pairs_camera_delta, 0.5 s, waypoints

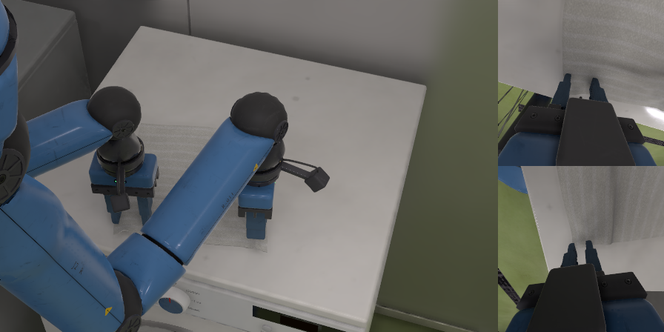R 12 90 1182, -1 68 73, 9 -73 68, 20. L -189 77 1229, 0 68 74, 100 7 -6, 38. Camera 1820, 1 -68 -73

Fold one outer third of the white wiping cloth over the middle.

R: position x=+0 y=+0 z=+0 | L: position x=-7 y=+0 z=+3 rotation rx=-0.3 ry=-0.2 rz=+0.1 grip=+10
